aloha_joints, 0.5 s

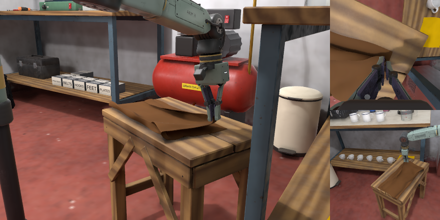R joints 109 79 -100 59 77 -76 -2, 316 -653 527, -11 -9 -99, -70 -70 14, 2. Torso joints 518. Camera -510 -348 808, 94 -18 -30, -19 -98 0
[1.908, 1.380, -1.750, 1.023, 1.348, -1.327, -0.029, 0.02, 0.518]

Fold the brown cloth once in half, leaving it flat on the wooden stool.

[1.870, 1.356, -1.745, 0.945, 1.343, -1.305, -0.064, 0.04, 0.518]
